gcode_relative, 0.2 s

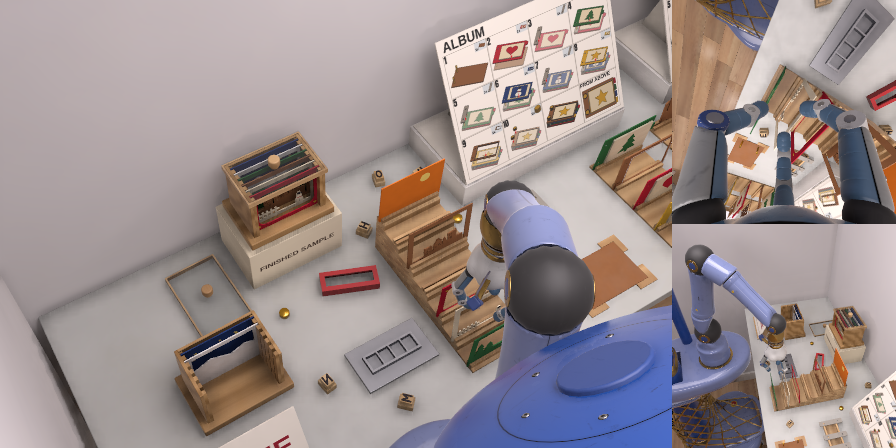R 291 -210 182, -3 1 -100, 99 -14 -3, 41, tips 0 -29 147, 25 15 147, -25 14 147. Base. Camera -142 461 1424, 47 -37 -80, -63 -78 0

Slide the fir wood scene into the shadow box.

G91 G1 X-15.7 Y-24.6 Z-16.1 A-0.2 B0.0 C-0.2 S41.6
